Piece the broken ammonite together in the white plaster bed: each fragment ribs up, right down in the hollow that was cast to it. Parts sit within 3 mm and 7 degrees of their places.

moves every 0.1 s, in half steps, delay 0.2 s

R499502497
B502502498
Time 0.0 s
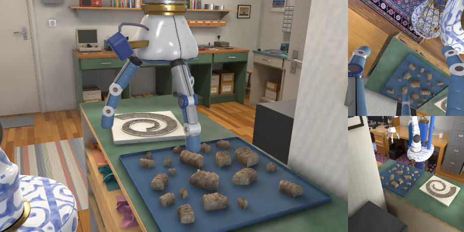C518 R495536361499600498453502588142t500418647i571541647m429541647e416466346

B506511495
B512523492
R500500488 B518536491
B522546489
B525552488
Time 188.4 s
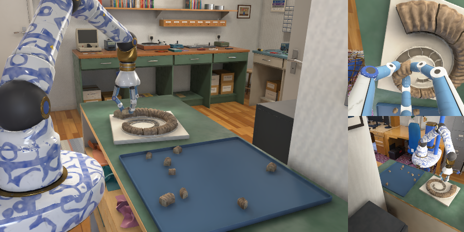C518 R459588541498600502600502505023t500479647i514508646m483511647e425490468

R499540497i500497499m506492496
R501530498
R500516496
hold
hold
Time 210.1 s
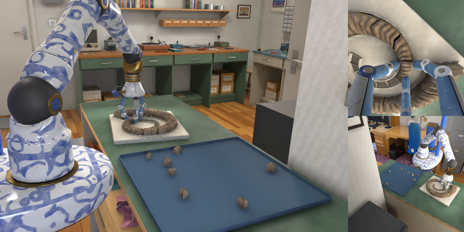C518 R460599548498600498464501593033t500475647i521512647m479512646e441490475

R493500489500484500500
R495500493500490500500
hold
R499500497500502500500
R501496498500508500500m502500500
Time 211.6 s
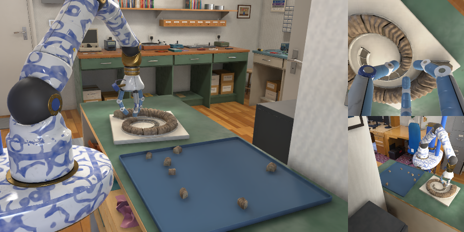C518 R460592547498600498458501591033t500475647i521512647m479513647e441487472

R522470474
R540488463
R557498450
R569500436
R579500432
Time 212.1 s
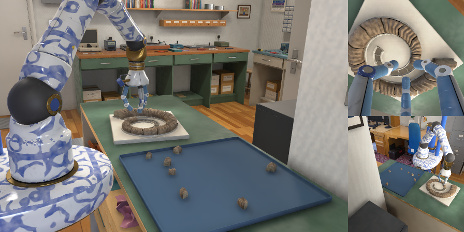C518 R467586541498600498458501591035t500474647i522512647m478513647e442483467

R586500432
R588500429500498500500
R584500427
R586502428
R584506431e540528511
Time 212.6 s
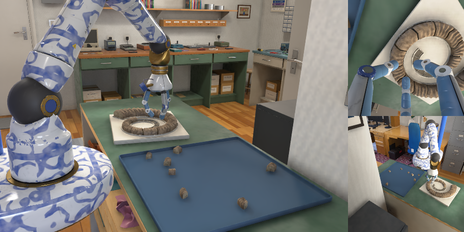C518 R489586523498600499457500590035t500474647i522512647m478513647e451480458

R584504431
R580500433
R583500428
R587500426500498500500
R587498426
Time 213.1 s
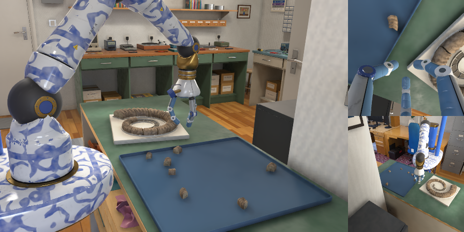C518 R515587503498600498457501590035t500474647i522512647m478513647e463481450

R583498428
R585498429
R587500426
R587502426
R585502425499498497500
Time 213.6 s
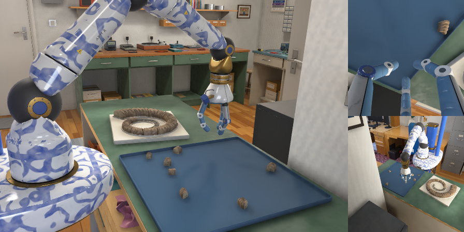C518 R539586485497600498456500590035t500474647i522512647m478513647e475487443

R583500425
R582502427
R578520434
R568536442
R552538454501500498500
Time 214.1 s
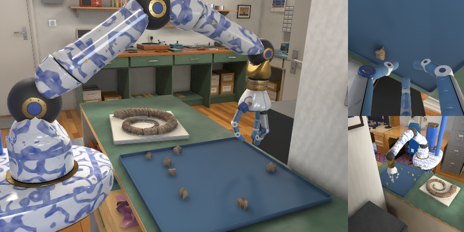C518 R560586467498600498455501589035t500474647i522512647m478513647e486496437

R536532466
R523528476
R510524487
R501514494
hold
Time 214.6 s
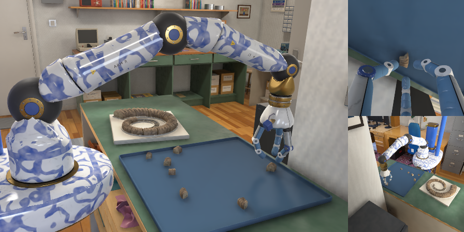C518 R572595458498600498455501589035t500474647i522512647m478513647e497510433

hold
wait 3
R497502498
hold
hold
hold
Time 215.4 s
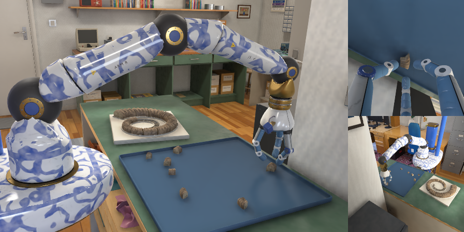C518 R572596458498600498455501589035t500474647i522512647m478513647e497510433

R498506492500498500500
R497512489500496500500
R497524489
R500532493
R498528496
R496516495
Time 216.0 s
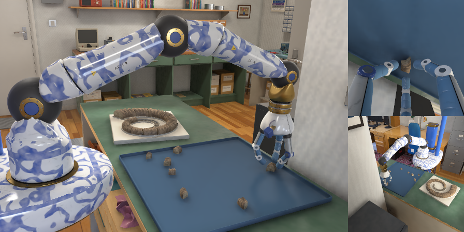C518 R572599457498600498453501589035t500474647i522512647m478513647e497511433

hold
R498502496
hold
Rt500506500i495497500m505497500
hold
Rt500506500i495497500
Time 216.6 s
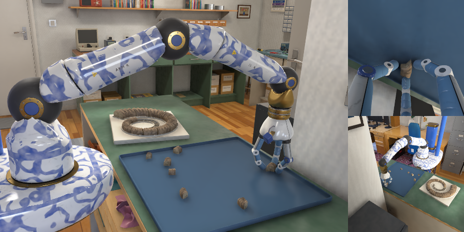C518 R572602457498600498454501589035t500475647i522512647m478513647e498512433

Rt500506500i494497500m505497500
Rt500501499i499500499m505497499
Rt500502499i497499499m501499500
Rt500505497i493496496m505498497
Rt500507498i491494496m505498497
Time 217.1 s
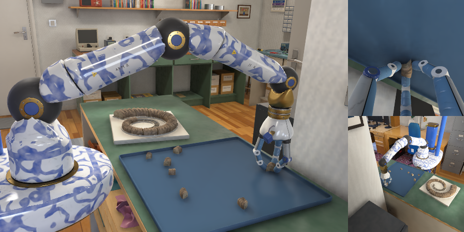C518 R572602457498600498454501589024t500480647i519511648m484509647e498512433

hold
hold
Rm505498498
hold
hold
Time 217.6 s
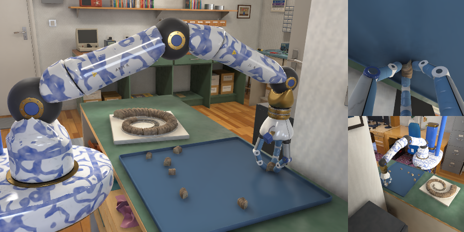C518 R572602457498600498454501589021t500482647i518510647m485509646e498512433

R498498496
R497494498t500505498i493494497m504499499
R495488497
R495480497t500504498i494494497
R494466499m503499499
R489456503
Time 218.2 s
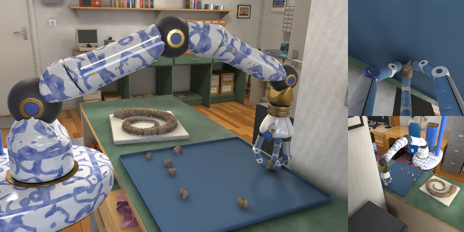C518 R572600457498600498454501589022t500482647i518510647m485509646e498511433

R476450514500504500500i493495497e481480537
R461452528502508501500
R445464547502512501500m502499499
R433480556500516500500
R425492565499518502500
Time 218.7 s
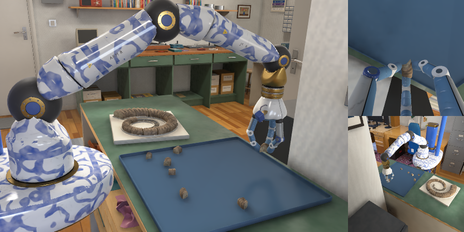C518 R564587464499600498459501591022t500482647i518510647m485509646e490499436

R421496572501518503500
R418500570501518503500
R415502566500518500500
R418502566500520500500
R420502567501520503500
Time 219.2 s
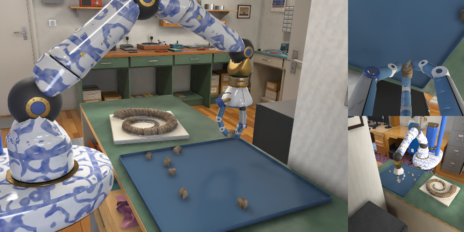C518 R543586484499600498475501597022t500482647i518510647m485509646e476488445

R420502567501518503500
R419502568500518500500
R419502568500518500500e461512563
R418502570502518501500
R419498568502518501500
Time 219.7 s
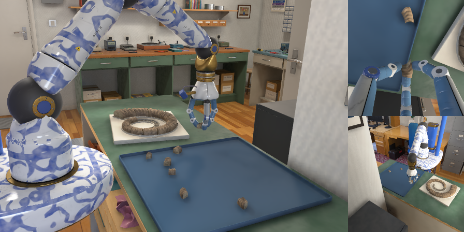C518 R523587501498600498492501600022t500482647i518510647m485509646e467484451

R420496567501520503500
R419496568499520502500
R418498570500518500500
R417498567502518501500
R415498566502518501500
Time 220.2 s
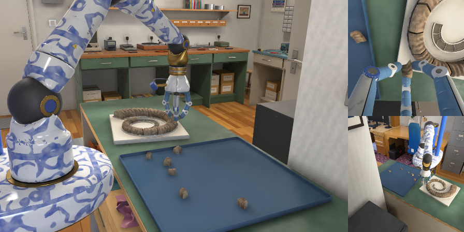C518 R499586524498600499511502599022t500482647i518510647m485509646e453483461

R418498566500520500500
R420498567500520500500
R428500564502516501500
R436504555502514501500
R448504542503512499500
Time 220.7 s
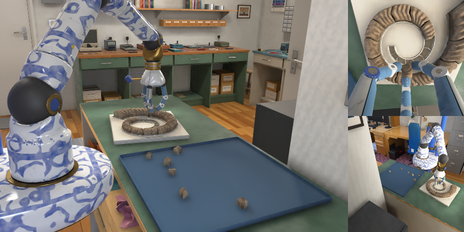C518 R479585541497600499527502596022t500482647i518510647m484509646e445485468

R461504528503508499500
R476512514502506501500
R487526502
R495536497e499552546
R498538496e502554545
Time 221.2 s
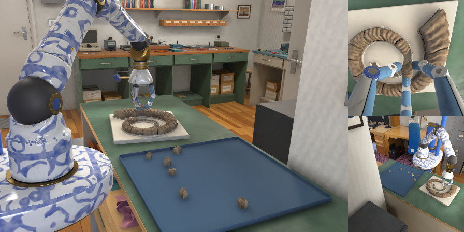C518 R468588551497600500536501593022t500482647i518510647m484509646e440489474

R500538496
R502530497
R500518496
hold
hold
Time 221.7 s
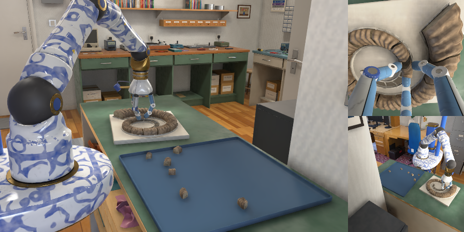C518 R468597551497600500536501593022t500482647i518510647m484509646e440493478

hold
hold
hold
R500498496
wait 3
R498504496500502500500
R496508495
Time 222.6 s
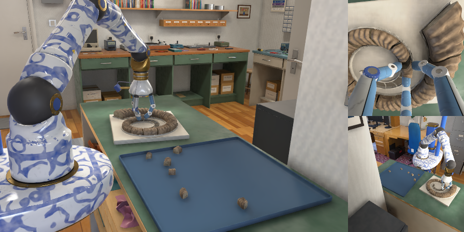C518 R468597551497600500536501593022t500482647i518510647m484509646e440493478

R496508495501502498500
R498506496t500503499i495497498m502499499
R498502496500500500500t500501500i498499500m501500500
Rt500499500i501500500m499500500
Rt500499500i501501500m499501500
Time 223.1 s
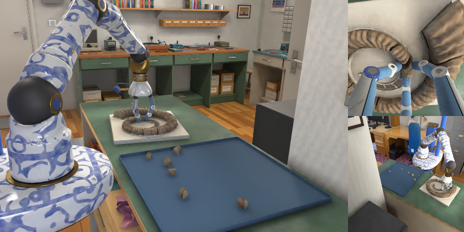C518 R468599551498600500537501593022t500482647i518510647m484509646e439494479

Rt500498500i502501500m498501500
Rt500497500m497502500
Rt500495500i503502500m497502500
Rt500495500i502501500
R499500495t500496500
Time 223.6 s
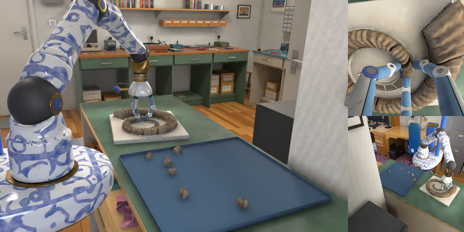C518 R468599551497600500537501593027t500479647i520511648m482511647e439494479

Ri500500499
R499500495500498500500t500501500m499500500
R494500494500490500500
R491502492500482500500i499500500
R489500491500478500500
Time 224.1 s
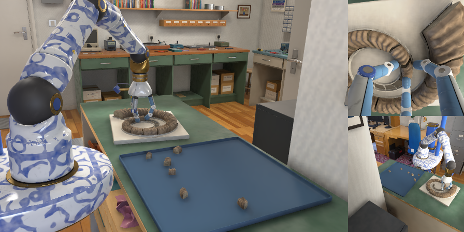C518 R468599551497600499535501594032t500475647i521512647m480512647e439494479

R490500489500478500500
R493500492500486500500
hold
R499502497500504500500
R504500498502508501500
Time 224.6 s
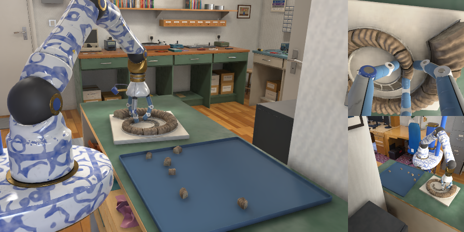C518 R465599550497600499520502598032t500476647i521512647m479512647e439493478

R504490498503508499500
R502478497501506498500
R500472496500504500500
R500470496
R500480496
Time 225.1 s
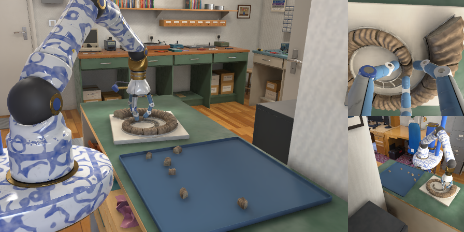C518 R466595550498600500526501597032t500476647i521512647m479512647e439491476

hold
hold
hold
R501476491t500501500i499499500
R505456487500496500500t500504499i495497498m505497498
R513468473500490500500t500502500i499499500m502499500
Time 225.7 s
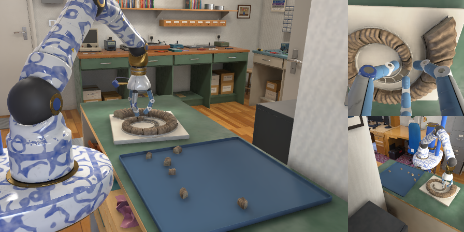C518 R467592550497600499526501597032t500476647i521512647m479512647e439490475

R523492456500486500500
R536500438500480500500
R544500421500474500500
R545500415500472500500
R547500416500470500500
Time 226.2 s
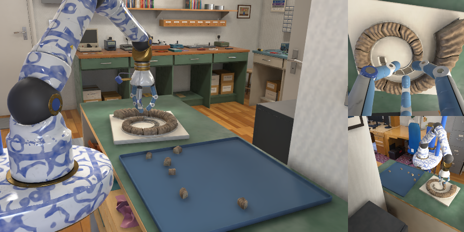C518 R473587539497600499513501599028t500478647i519511647m481511647e443482466

R549502413498470499500
R547504412498470499500
R548504410500470500500
R547502412500470500500
R547502412498470499500e524506495
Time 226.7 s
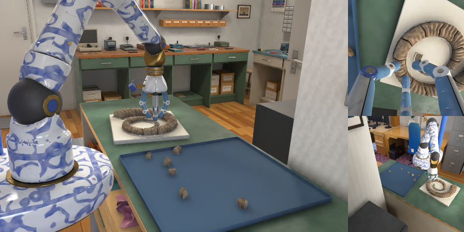C518 R485587519498600499487501599028t500478647i519511647m481511647e447477455

R550506411497470501500e526508499
R548516417499472502500
R541528426500476500500
R531530439498480499500
R521528452498484499500
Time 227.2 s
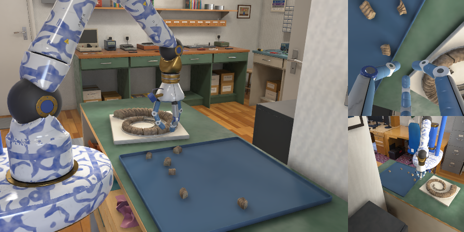C518 R499589494498600499458500591028t500478647i519511647m481511647e454474444

R515526470500490500500
R507522483
R502514492500498500500
hold
hold
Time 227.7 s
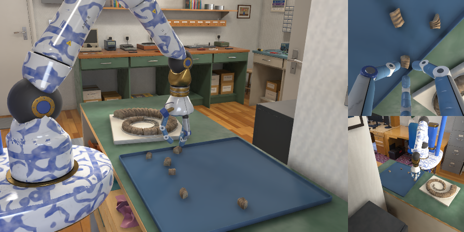C518 R504596486498600498449501586028t500478647i519511647m481511647e458475443

hold
R500510496
R500520493
R500524493
R497524494
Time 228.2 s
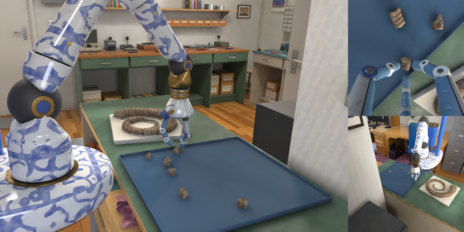C518 R504598485498600498449501586028t500478647i519511647m481511647e460476444

R499518495
R500510496
R500506496
hold
hold
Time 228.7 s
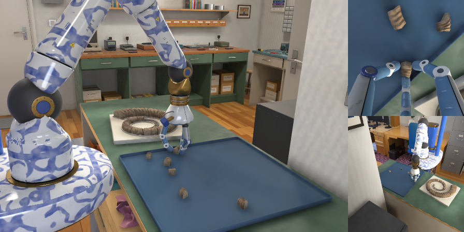C518 R504602485498600498449501586028t500478647i519511647m481511647e461478445

R499500497t500503500i497498500m503499500
Rt500505500i495497500m505497500
Rt500506500
Rt500501500i499500500m502499500
Rt500504498i494497497m504498498
Rt500506497i491494495m507497496
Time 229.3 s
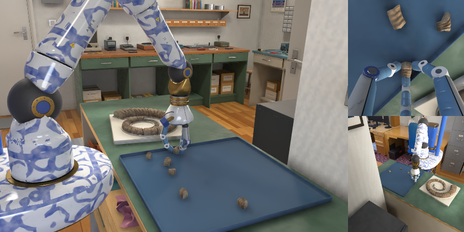C518 R504602485498600498449501586022t500481648i518510648m484509647e462478445

Rt500506497
hold
hold
Ri492494496m505499498
hold
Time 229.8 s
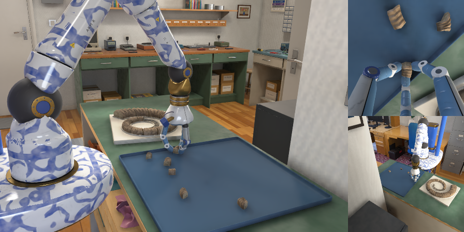C518 R504602485498600498449501586020t500482647i517510647m485508646e462478445

hold
R500498496
R500494496
R500486496
R500478496500502500500
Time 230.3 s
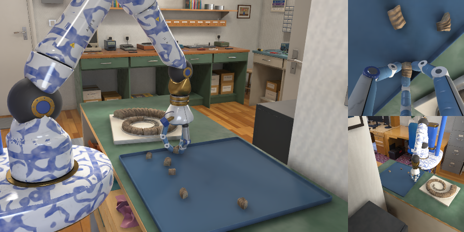C518 R504602485498600498449501586020t500482646i517510647m485508646e461478445

R498464499500504500500
R495454504500508500500
R488450516500520500500
R482454531500532500500
R477468547500536500500i492493496m505500499
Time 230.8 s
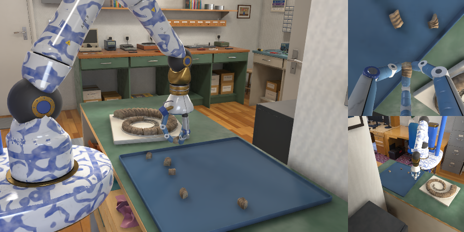C518 R503591487499600498456501590020t500482646i517510647m485508646e455474442

R475480559502536501500
R470492568502536501500
R467496573500536500500
R466500575500536500500
R467500573502536501500
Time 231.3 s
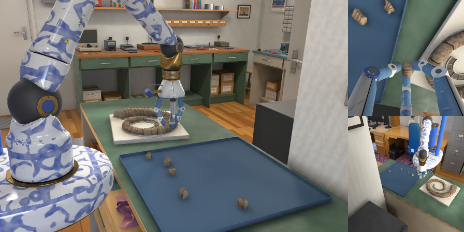C518 R496586505498600498489502599020t500482646i517510647m486509646e450475449

R466504570502536501500
R464504569501536498500e487546578
R464502569501536498500e484548576
R465500568503536499500e487552574
R467500569502536501500
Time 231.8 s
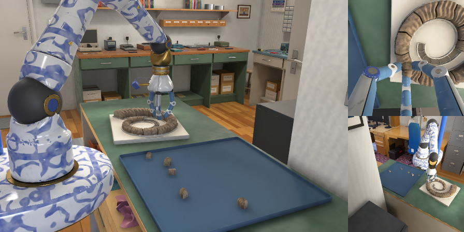C518 R487586526498600499524502597020t500482646i517510647m486509646e446480462

R463500571502536501500
R465500568501536498500m503500499
R470500556501536498500
R479502541503536499500
R484504528503536499500
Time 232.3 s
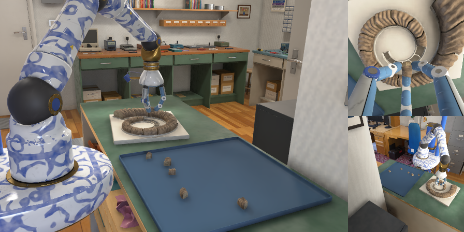C518 R478586545498600499555502583020t500482646i517510647m486509646e441489473

R488512516502530501500
R494522506502522501500
R498534499503514499500
R499542495
R499538495
